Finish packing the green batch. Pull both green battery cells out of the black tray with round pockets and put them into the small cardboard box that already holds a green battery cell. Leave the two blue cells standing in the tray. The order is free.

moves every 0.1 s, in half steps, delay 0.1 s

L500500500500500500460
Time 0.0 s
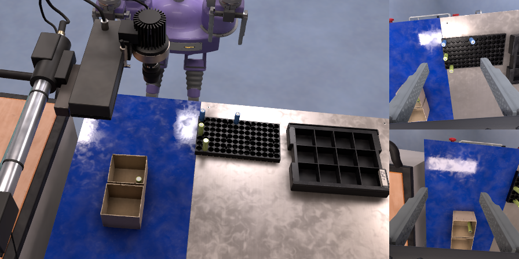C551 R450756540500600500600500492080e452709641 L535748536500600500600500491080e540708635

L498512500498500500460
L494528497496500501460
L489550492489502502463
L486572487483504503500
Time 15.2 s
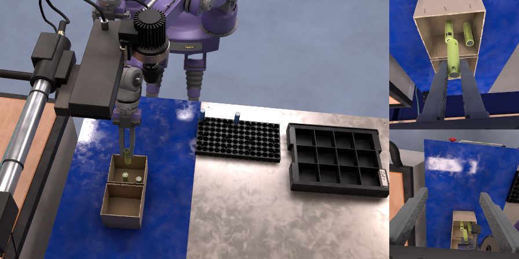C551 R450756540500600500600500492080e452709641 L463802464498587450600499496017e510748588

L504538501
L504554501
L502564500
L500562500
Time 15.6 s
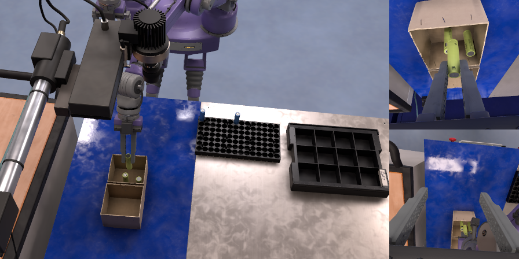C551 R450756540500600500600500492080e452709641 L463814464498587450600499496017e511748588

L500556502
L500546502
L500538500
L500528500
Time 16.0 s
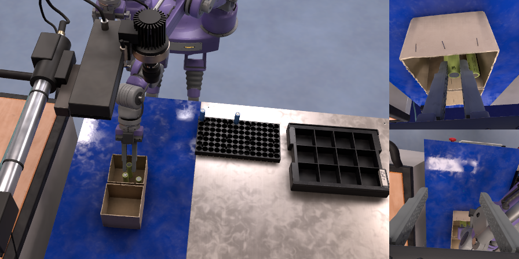C551 R450756540500600500600500492080e452709641 L463824464498587450600499496017e510750587

L498518500
L498510500
hold
hold
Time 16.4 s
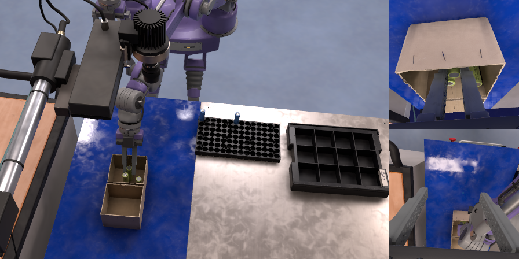C551 R450756540500600500600500492080e452709641 L463827464498587450600499496017e510751586

L500500500500500500515
L500500500500500500510
hold
hold
hold
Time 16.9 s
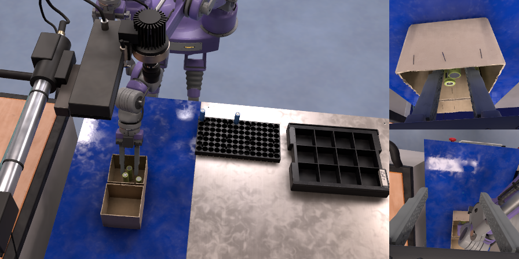C551 R450756540500600500600500492080e452709641 L463827464498587450600499496027e510751586

hold
L500492500
L500476500
L502454502
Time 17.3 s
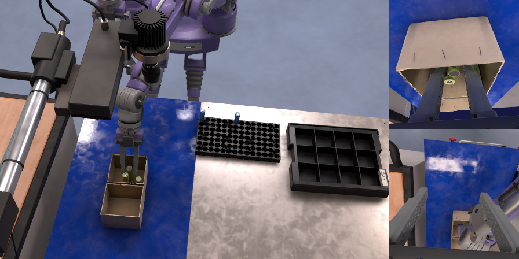C551 R450756540500600500600500492080e452709641 L463824464498587450600499496027e510750587

L502434502
L501420508
L502410521
L504414543
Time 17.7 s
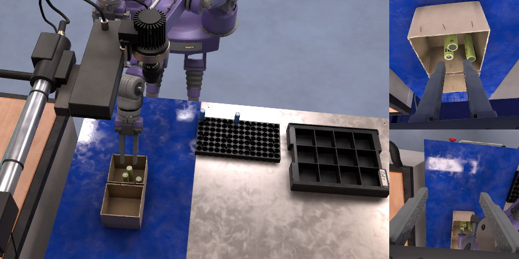C551 R450756540500600500600500492080e452709641 L463807466498587450600499496027e512744590

L504430568
L502448580
L498462577
L500476557
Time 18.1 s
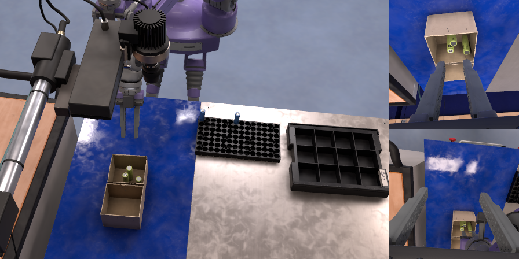C551 R450756540500600500600500492080e452709641 L464795482498586450600500496027e517728604

L499490526502500500500
hold
hold
hold
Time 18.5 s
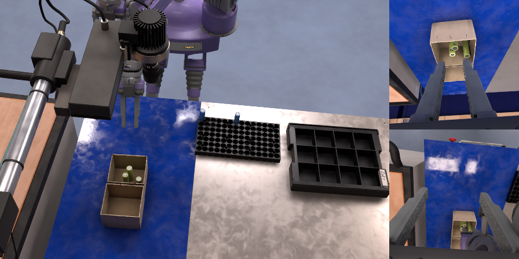C551 R450756540500600500600500492080e452709641 L464793486498587450600500496027e518726606

hold
hold
hold
L500500500
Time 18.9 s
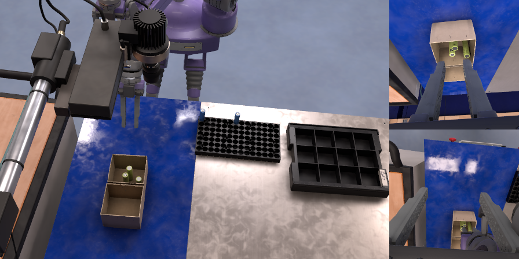C551 R450756540500600500600500492080e452709641 L464793486498587451600500496027e518726606

hold
hold
hold
hold
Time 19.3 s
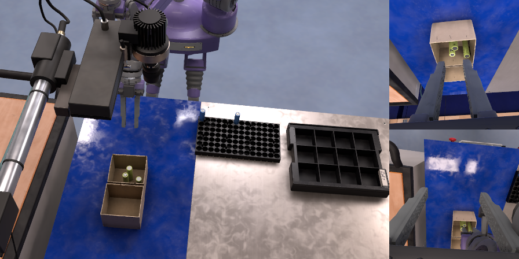C551 R450756540500600500600500492080e452709641 L464793486498587451600500496027e518726606

hold
hold
hold
hold
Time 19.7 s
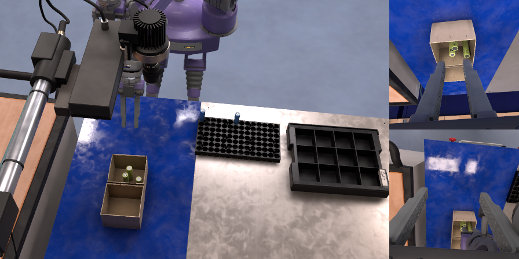C551 R450756540500600500600500492080e452709641 L464793486498587451600500496027e518726606

done
